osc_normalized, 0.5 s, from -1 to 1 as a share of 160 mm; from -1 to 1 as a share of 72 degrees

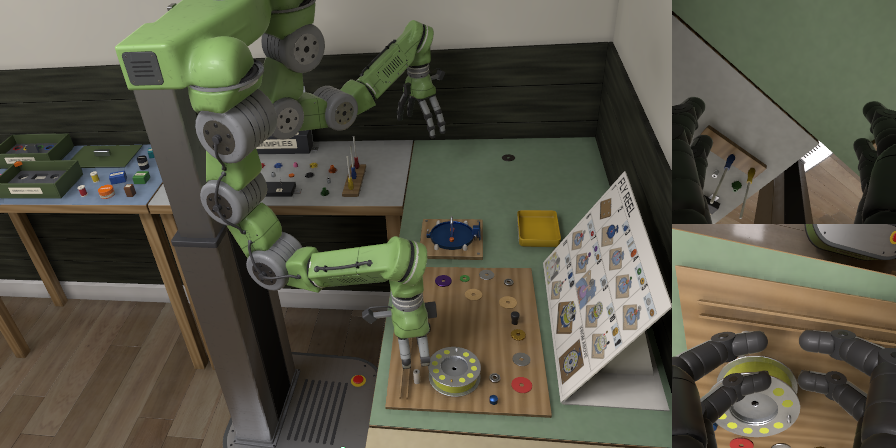R 392 -281 48, 3 2 -100, -24 97 1, 22, tips 18 -19 131, 18 19 130, -18 19 130, -18 -19 131. L 333 485 179, 0 0 -100, 70 -71 0, 126, tips 18 74 147, 18 -74 147, -18 -74 147, -18 74 147. Base. Camera 538 -1178 1041, -24 78 -58, 97 21 -12

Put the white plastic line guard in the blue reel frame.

[-0.034, -0.241, 0.009, -0.003, 0.014, 0.087, 0.64, 0.000, 0.000, 0.000, 0.000, 0.000, 0.000, 0.000, 0.000, 0.000, 0.000, 0.000, 0.000, 0.000, 0.000, 0.000, 0.000, 0.000, 0.000, -1.00, 0.000, 0.000, 0.000, 0.000, 0.000, 0.000, 0.000, 0.000, 0.000, 0.000, 0.000, 0.000, 0.000, 0.000, 0.000]
